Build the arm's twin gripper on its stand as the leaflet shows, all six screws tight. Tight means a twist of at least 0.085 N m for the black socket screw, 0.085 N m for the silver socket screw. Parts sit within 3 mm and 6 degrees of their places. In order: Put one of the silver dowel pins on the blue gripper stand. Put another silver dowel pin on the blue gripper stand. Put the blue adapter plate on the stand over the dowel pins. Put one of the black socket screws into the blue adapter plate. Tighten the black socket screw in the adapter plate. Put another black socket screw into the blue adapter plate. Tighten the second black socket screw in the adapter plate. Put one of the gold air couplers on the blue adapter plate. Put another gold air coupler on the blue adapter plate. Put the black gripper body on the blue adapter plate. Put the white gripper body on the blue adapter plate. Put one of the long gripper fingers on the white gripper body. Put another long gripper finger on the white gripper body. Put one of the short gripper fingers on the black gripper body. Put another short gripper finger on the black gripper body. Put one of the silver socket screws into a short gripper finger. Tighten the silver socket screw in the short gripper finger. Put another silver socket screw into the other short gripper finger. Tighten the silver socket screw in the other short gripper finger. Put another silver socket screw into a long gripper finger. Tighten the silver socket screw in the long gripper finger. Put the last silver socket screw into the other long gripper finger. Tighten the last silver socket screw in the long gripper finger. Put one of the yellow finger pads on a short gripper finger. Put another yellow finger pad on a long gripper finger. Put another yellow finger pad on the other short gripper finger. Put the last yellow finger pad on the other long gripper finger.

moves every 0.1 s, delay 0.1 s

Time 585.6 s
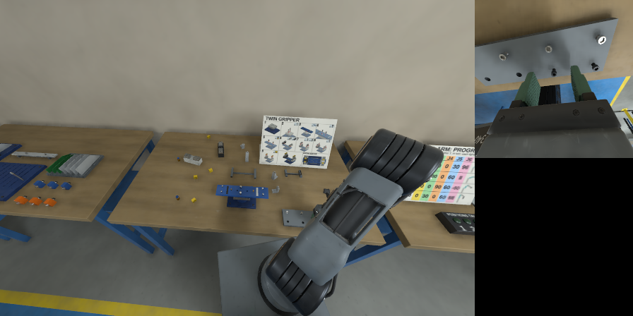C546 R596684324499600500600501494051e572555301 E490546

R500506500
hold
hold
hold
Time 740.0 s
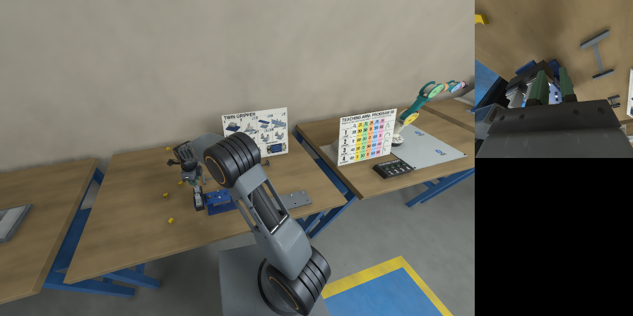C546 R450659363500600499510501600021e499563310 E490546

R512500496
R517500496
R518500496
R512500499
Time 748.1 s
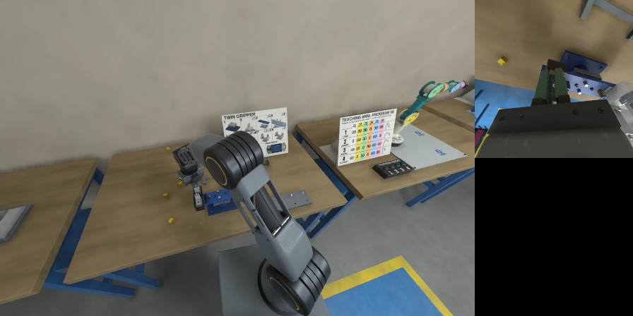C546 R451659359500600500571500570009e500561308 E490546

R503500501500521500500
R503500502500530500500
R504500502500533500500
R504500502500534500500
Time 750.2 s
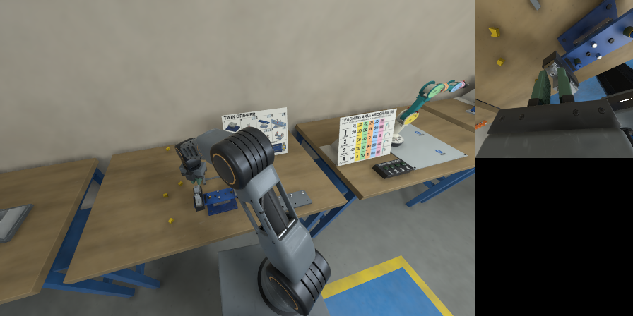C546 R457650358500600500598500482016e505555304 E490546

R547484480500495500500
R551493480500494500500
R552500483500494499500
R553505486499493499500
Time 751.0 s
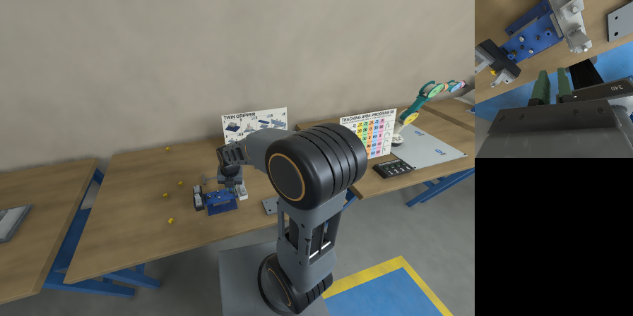C546 R497645345499600500600501500016e528541287 E490546

R554517499500492499500
R553519503500492499500
R552520505500493499500
R551522508500493499500
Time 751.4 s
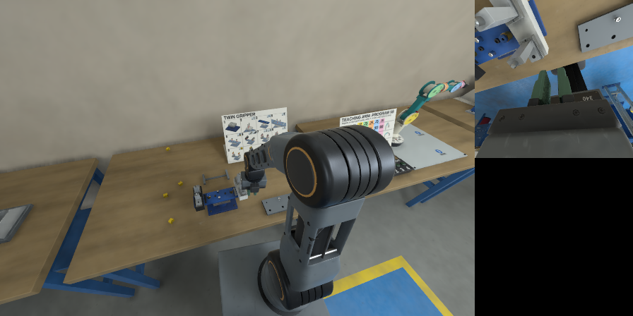C546 R520652344499600500599501511016e533541287 E490546

R550524510500493499500
R550527512500493499500
R547529513500494500500
R543532514500495500500
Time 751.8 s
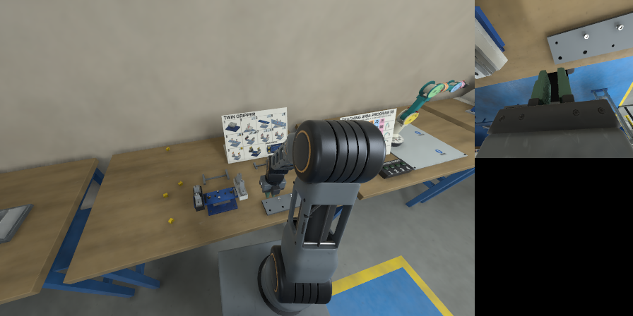C546 R540662348499600499598501521016e539544297 E490546

R539535514501495499500
R527534510
R515529505500498499500
R506518502
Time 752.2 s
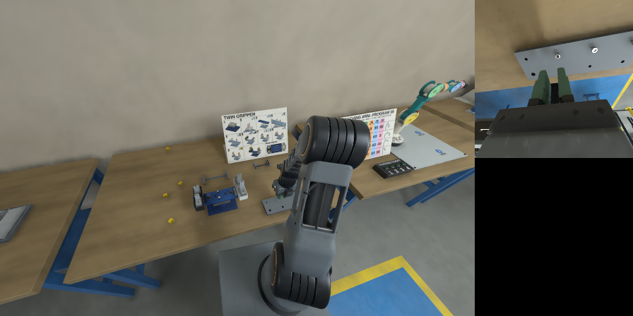C546 R555675353499600499596501527016e547552311 E490546

hold
hold
R500500500
R500502501500500500508
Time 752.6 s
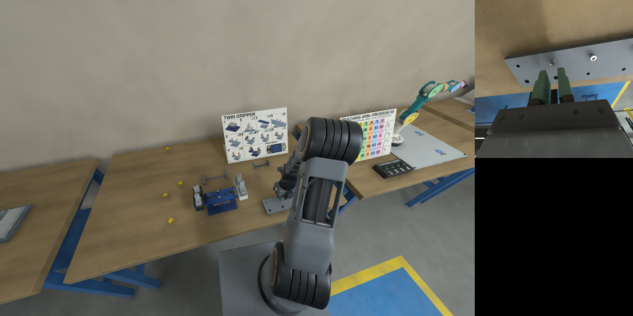C546 R557680354499600499596501528016e548555315 E490546

R500508500501500500500
R500514499
R500516499
R500514500
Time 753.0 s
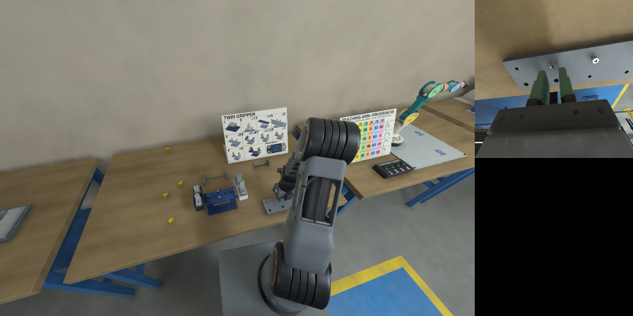C546 R557683353499600500596501528024e549557317 E490546

hold
R500503500
R500500500
hold
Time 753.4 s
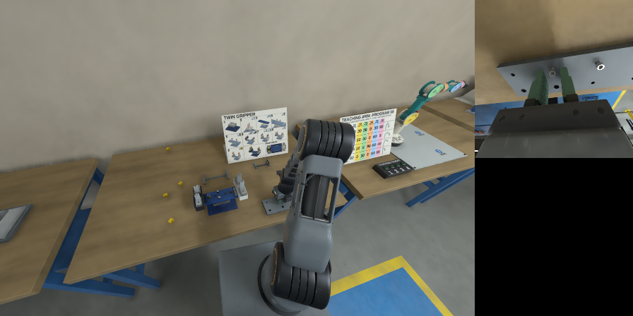C546 R557687353499600500596501528024e550559320 E490546

R500500500500500500476
hold
hold
hold
hold
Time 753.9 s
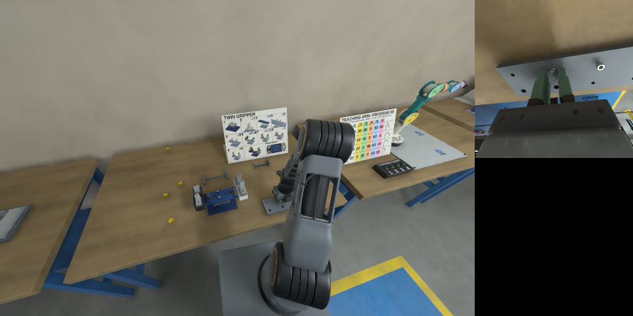C546 R557687353499600500596501528013e550559320 E490546

hold
R500497500
R500487500
R498476499
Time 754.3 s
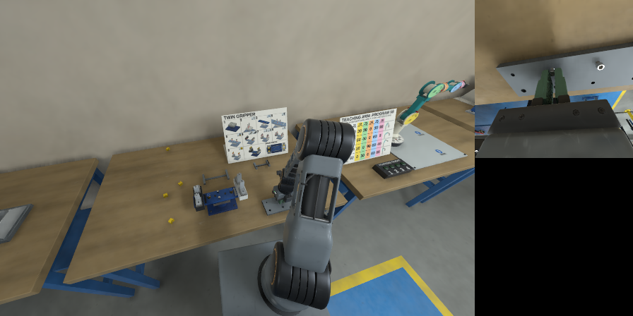C546 R557687353499600500596501528008e550559319 E490546

R489466498500499500500
R479461496500497500500
R467460494500496500500
R458464491500495500500
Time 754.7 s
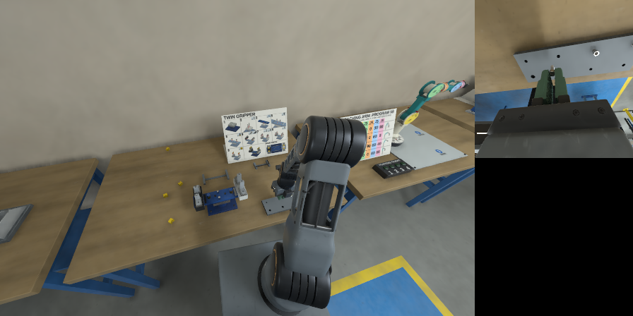C546 R553673353500600500595500530008e545551309 E490546

R452469490499495500500
R449472490499494501500
R448474490499493501500
R448476490500493501500
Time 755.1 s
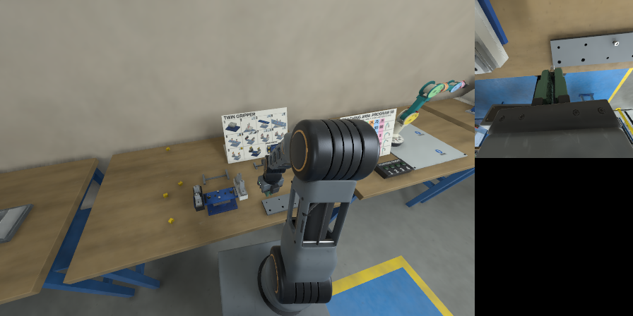C546 R534659349500600500593500537008e536543295 E490546

R446478489500493501500
R445480489499493501500
R444482489499493501500
R444484490499493501500
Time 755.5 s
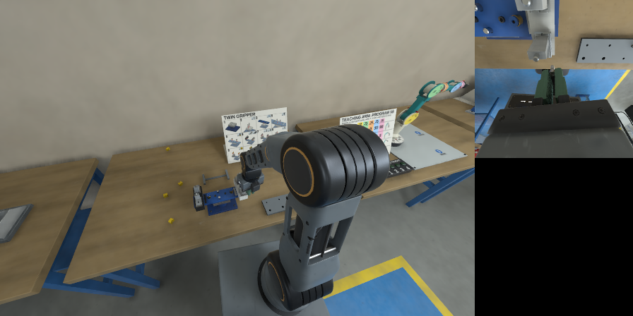C546 R512650344500600500589500546008e531541286 E490546

R443487489499493501500
R443489489499494501500
R442493489500494501500
R443498489500494501500
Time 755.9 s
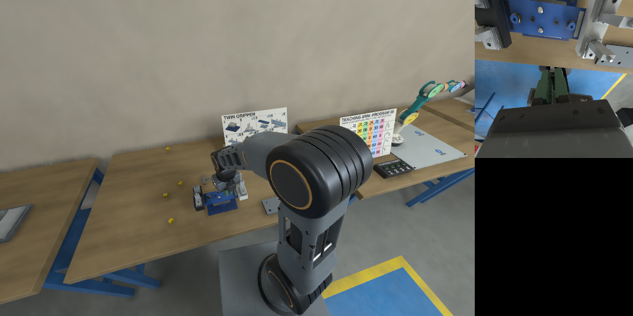C546 R488644340500600500584500555008e526541285 E490546

R445506489499495501500
R451514491499496501500
R467522494
R483525497500498500500
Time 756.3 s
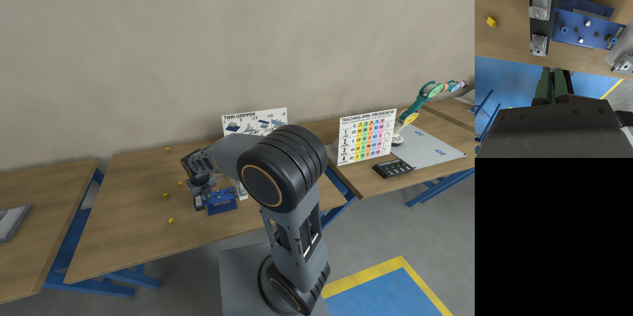C546 R466646335500600499579500561008e516544289 E490546

R494518499
hold
R500501500
hold
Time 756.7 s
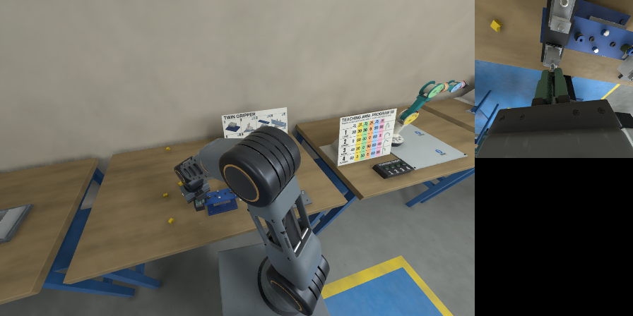C546 R462652334500600499578500562008e510547292 E490546

hold
R499503499
R498506498
R498507499
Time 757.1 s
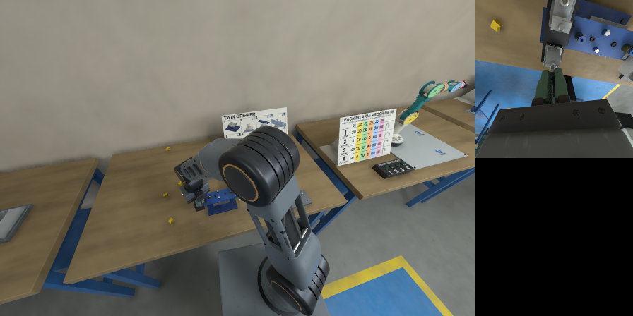C546 R462653334500600499578500562008e510547292 E490546

R499508500
R500510500
R500511500
R500507500
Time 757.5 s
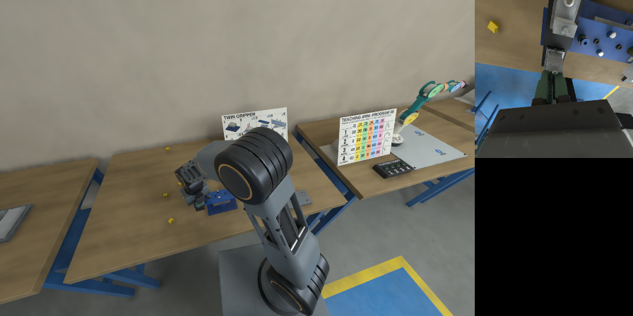C546 R461657334500600499578500562008e508549294 E490546

hold
hold
R500501500500500500514
hold
hold
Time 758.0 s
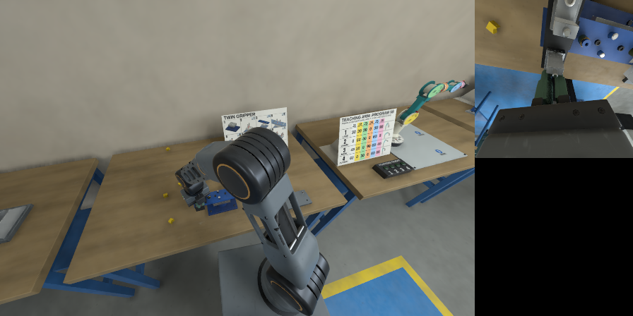C546 R461658334500600500578500562008e507549294 E490546

hold
hold
hold
R500497500500499500500
R500491500500498500500
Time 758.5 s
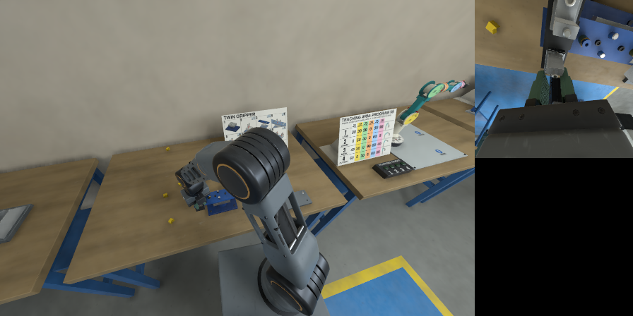C546 R461658334500600499578500562022e507549294 E490546

R501488498500491501500
R502490495500480500500
R502494492500470500500
R502497490500463500500
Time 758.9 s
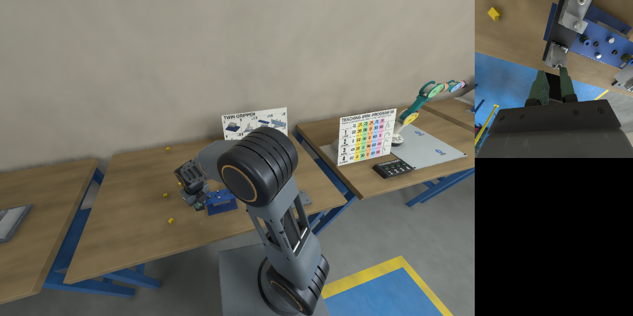C546 R462654333500600499564500576022e509548292 E490546

R502501490500463500500
R502505492500465500500
R501508496500474500500
R501511498500485500500
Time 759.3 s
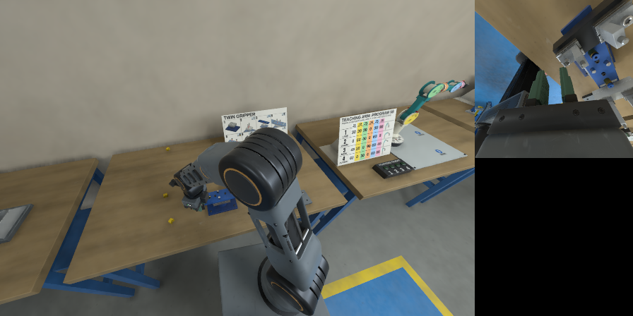C546 R462655329500600499518501598022e510547290 E490546

R501510500500494500500
R500505502
R500501503500500500500
R500499503
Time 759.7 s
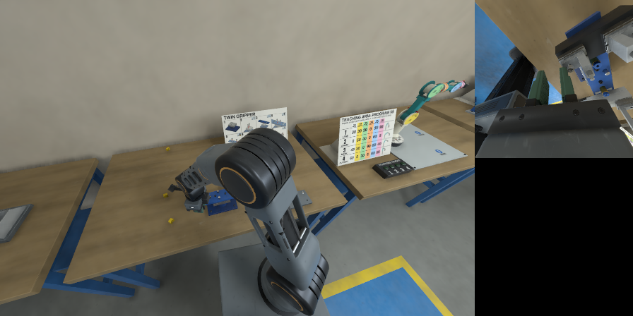C546 R462658329500600499510501600022e509548292 E490546

R501500502
hold
hold
R493500503
R486501504
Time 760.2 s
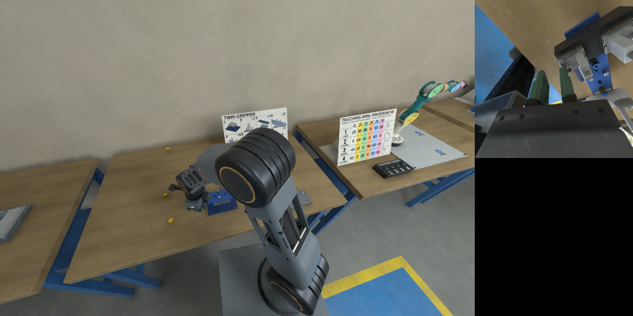C546 R463658330500600499509501600022e509548292 E490546

R480502505
R480502504
R486501502
R497501499
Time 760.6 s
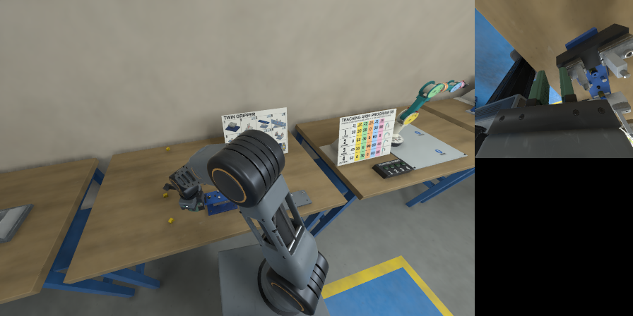C546 R456659331501600499510501600021e505550294 E490546

R514500497
R526498497
R521498500
R508500503
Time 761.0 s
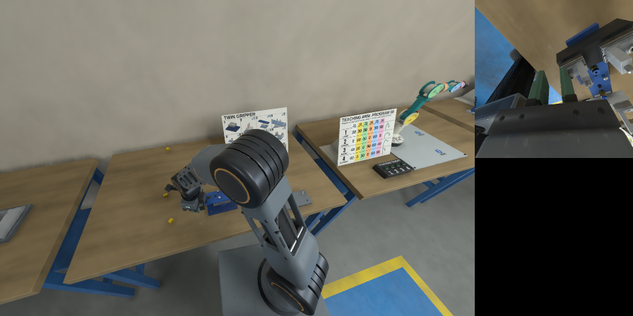C546 R460658329500600499510501600022e508548292 E490546

R494501504
R486502505
R480502505
R480502504
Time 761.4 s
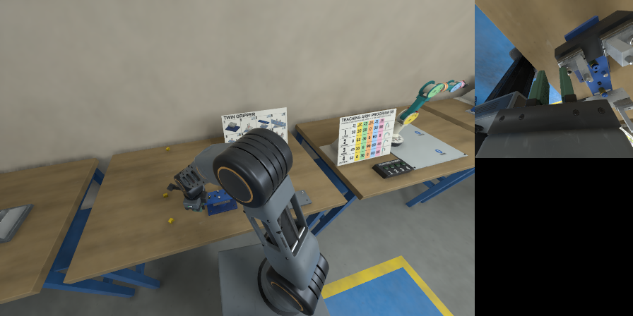C546 R460658330500600499510501600021e507549293 E490546

R486502502
R496502499
R512501497
R525499497
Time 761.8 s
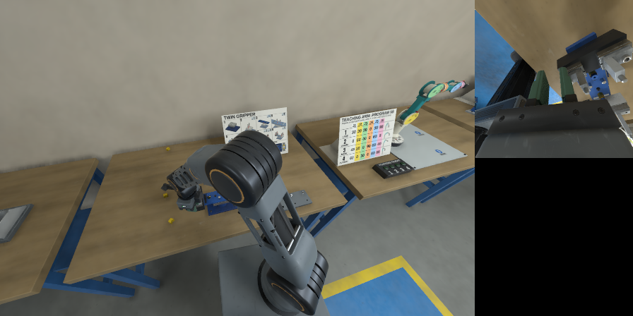C546 R455659330500600499510501600022e505550293 E490546

R521498500
R508500503
R494501504
R485502504
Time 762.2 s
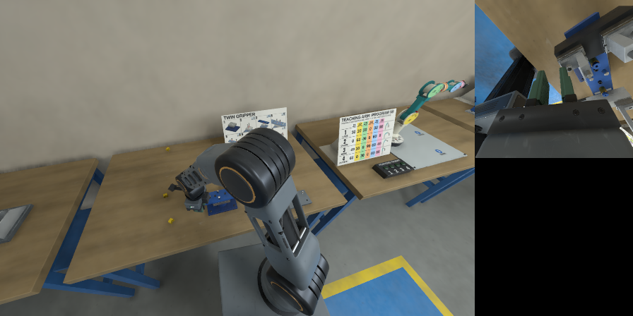C546 R462658330500600499509501600021e509548292 E490546

R479502505
R477502505
R485502502
R496501499
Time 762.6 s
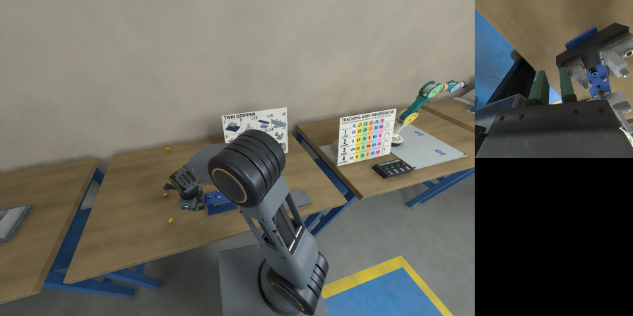C546 R457658331501600499510501600021e505550293 E490546

R513501497
R525500497
R521499500
R508500503
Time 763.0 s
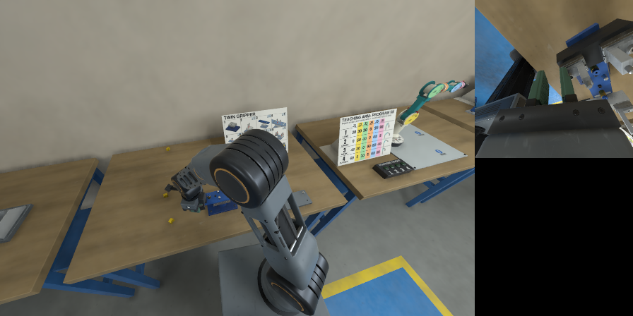C546 R461659330500600499510501600022e507549292 E490546

R495501504
R488501504
R483501504
R482501504
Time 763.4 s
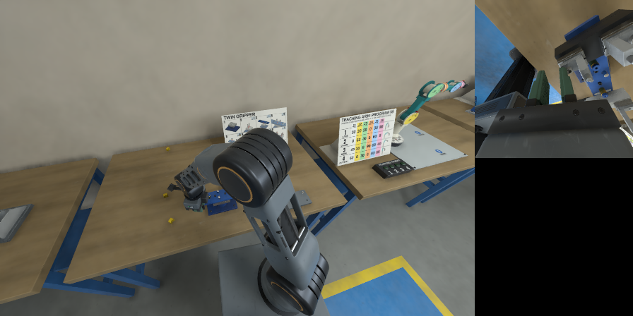C546 R460659330500600499510501600021e507549293 E490546

R488501502
R496500499
R510499497
R521498497
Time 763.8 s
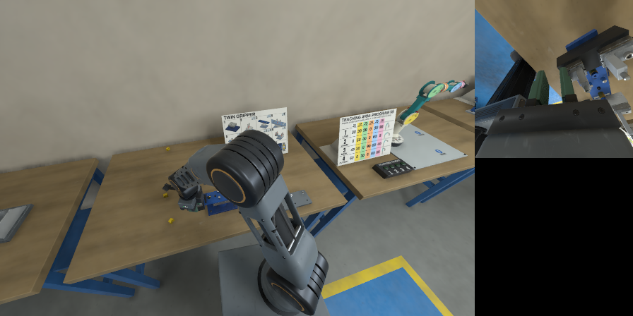C546 R457659330500600499510501600022e505550293 E490546

R519498500
R507500504
R496501504
R492501504
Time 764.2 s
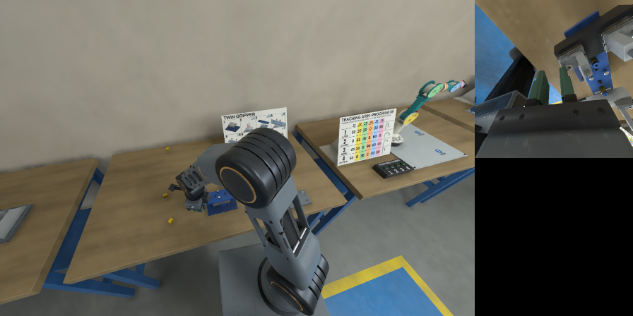C546 R463658330500600499509501600021e509548292 E490546

R489502504
R489502503
R489502503
R488502504
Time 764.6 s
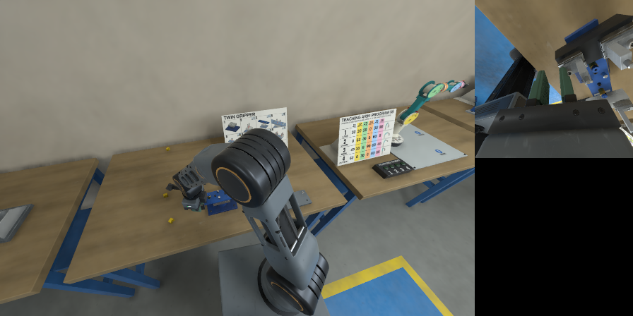C546 R460658330500600499510501600021e507549293 E490546

R488501504
R488501504
hold
hold
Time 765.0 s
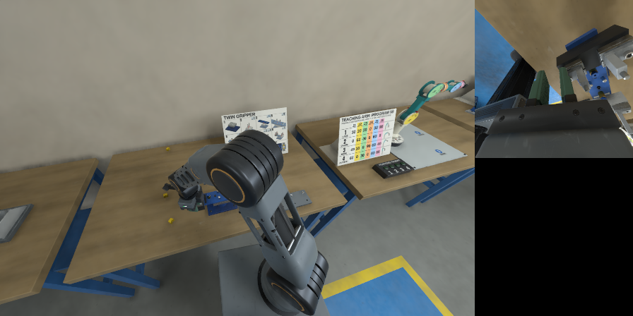C546 R456659330501600499510501599021e505550294 E490546

R496500503
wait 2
R496500501
R497499499
R499495498501504501500
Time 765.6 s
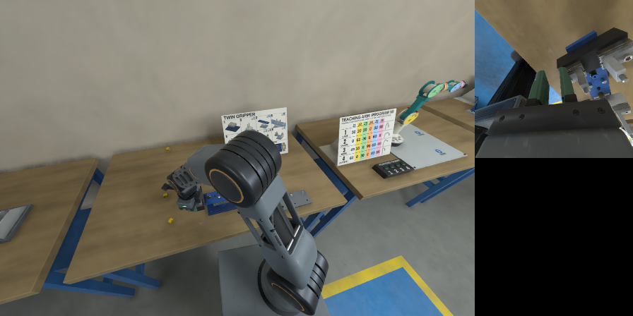C546 R455659330501600499510501599022e504550294 E490546

R503490498500511500500
R509490500500525500500
R513495503500537500500
R513500508500544500500
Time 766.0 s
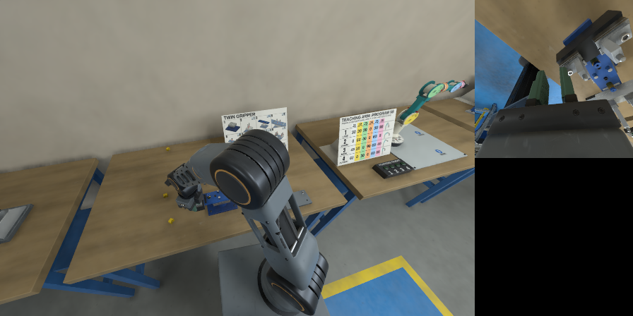C546 R458655330500600499535501594022e507549292 E490546

R510503511500542500500
R505508510500530500500
R502511506500516500500
R501508502
